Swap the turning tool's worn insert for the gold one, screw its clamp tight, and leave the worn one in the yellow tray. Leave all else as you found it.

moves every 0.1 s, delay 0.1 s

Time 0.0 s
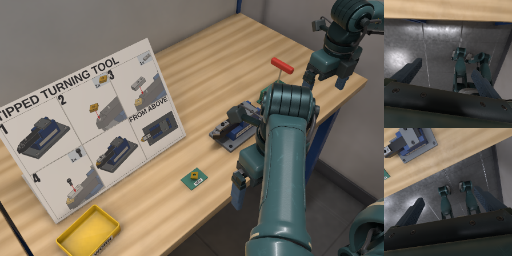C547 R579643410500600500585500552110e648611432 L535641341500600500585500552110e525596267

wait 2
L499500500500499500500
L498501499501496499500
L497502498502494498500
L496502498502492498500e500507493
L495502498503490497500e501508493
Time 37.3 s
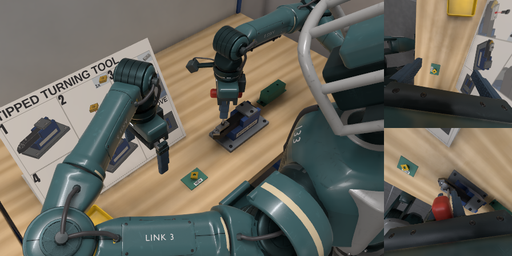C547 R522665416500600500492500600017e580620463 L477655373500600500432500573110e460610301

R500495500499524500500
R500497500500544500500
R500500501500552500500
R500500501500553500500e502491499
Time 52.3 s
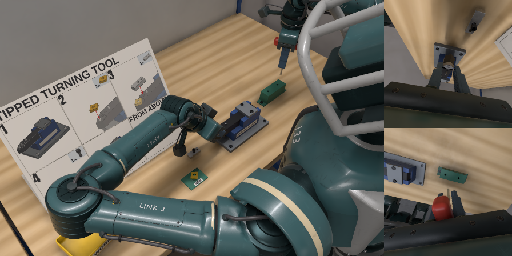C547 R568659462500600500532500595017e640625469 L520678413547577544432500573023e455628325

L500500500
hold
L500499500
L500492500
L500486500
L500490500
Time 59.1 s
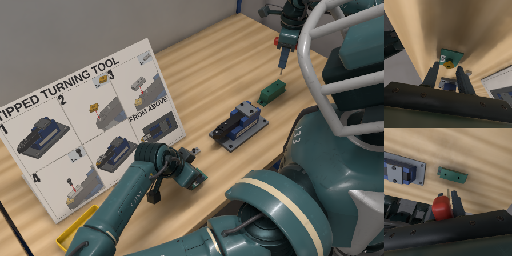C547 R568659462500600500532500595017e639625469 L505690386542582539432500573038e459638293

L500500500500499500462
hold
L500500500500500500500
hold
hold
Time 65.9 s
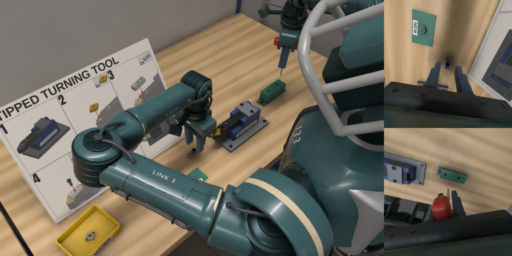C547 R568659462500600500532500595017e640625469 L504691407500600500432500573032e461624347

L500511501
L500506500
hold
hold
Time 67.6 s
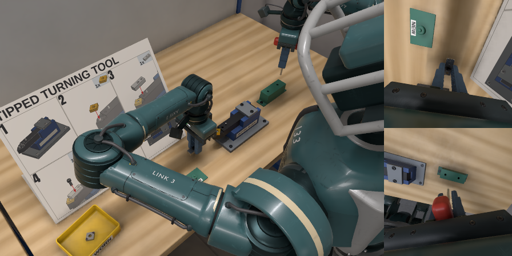C547 R568659462500600500532500595017e640625469 L504691407500600500433500574016e461624347

hold
L500487501
L500473501
L501462501
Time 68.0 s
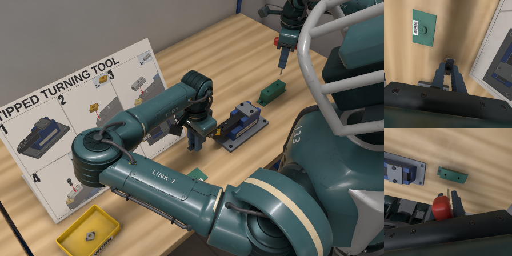C547 R568659462500600500532500595017e640625469 L504687407500600500433500574016e461623346

L506459503500499500500
L519470509
L532486515e517488528
L537496518e520491532
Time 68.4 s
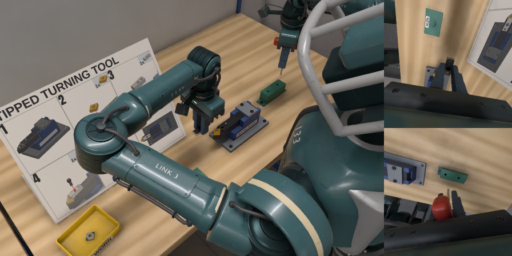C547 R568659462500600500532500595017e639625469 L510673410500600500432500573016e463616348

L535500517
L525504511
L515507506
L506505503
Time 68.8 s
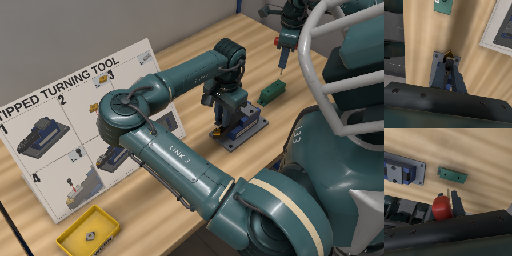C547 R568659462500600500532500595017e639625469 L523674416500600500432500573016e472614362

hold
L500500500
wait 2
L500503500
L501505500
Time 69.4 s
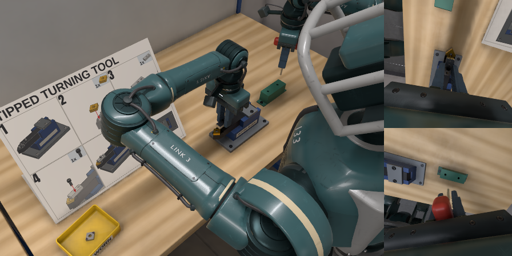C547 R568659462500600500532500595017e640625469 L524674417500600500432500573016e472614362

L501505500
L500503500
L500502500
L500502500
L500503500
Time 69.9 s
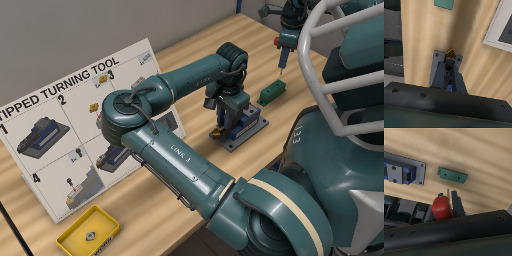C547 R568659462500600500532500595017e640625469 L524676417500600501432499573016e472615363

L500505500
L501505500
L501503500
L501502500
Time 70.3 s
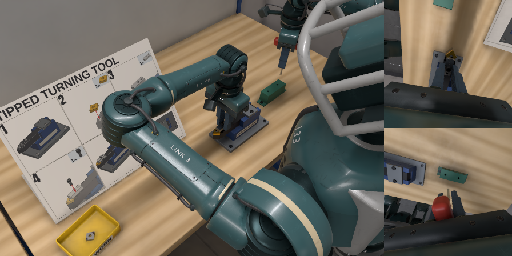C547 R568659462500600500532500595017e639625469 L524678417500600500432499573016e472616363

hold
hold
L501502500500500499516
hold
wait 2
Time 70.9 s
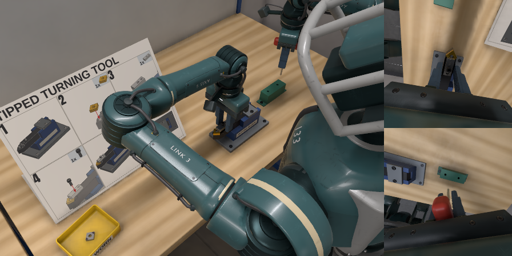C547 R568659462500600500532500595017e640625469 L524678417500600500432500573032e472616363

hold
hold
L499493499
L498480498
R496500495500499500500 L489475491
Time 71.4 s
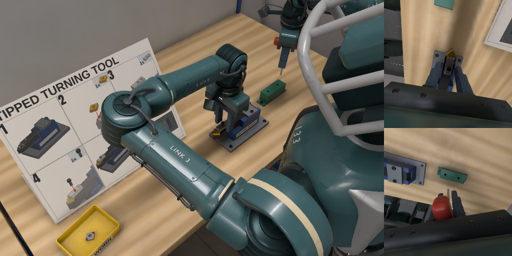C547 R568659462500600500532500595017e640625469 L524676417500600500432500573032e472616363

R488499487500496500500 L474480478
R478499478500493500500 L463488468
R469499470500491500500 L460492464
R464500465500489500500 L460493464
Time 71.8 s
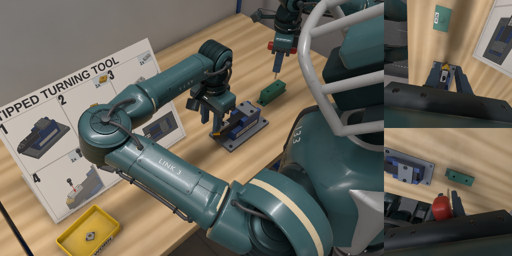C547 R561658455500600500525500597017e634624471 L512668406501600501432500573032e465612350

R463501463500489500500e453491504 L460492464e484500449
R463501463500489500500 L460491464e489499448
R463501463500489501500 L460491462
R462501463499489501500 L461492463
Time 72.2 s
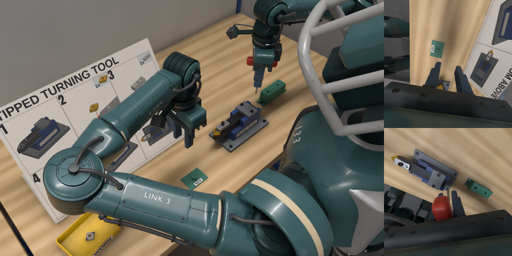C547 R543659436500600500506499600017e607620472 L492664388501600501432500573032e457614321

R462500463499488500500 L461493465499500501500
R464500465500490500500 L467494471
R466501468500493501500e458493484 L476496479
R473504475500495501500 L487498488
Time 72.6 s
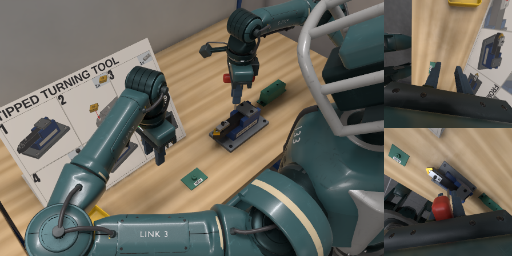C547 R527659420501600500492500600017e585618466 L478661375500600500432500573032e457618303

R484508484 L495499496
R493509492 L499500500
hold
hold
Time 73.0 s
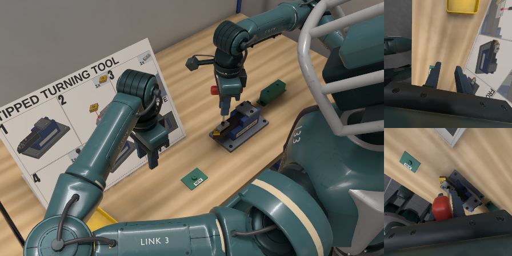C547 R522662416500600500489500599017e580618463 L477661374500600500432500573032e457618302

hold
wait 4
R500504501
R500508501
R500508501
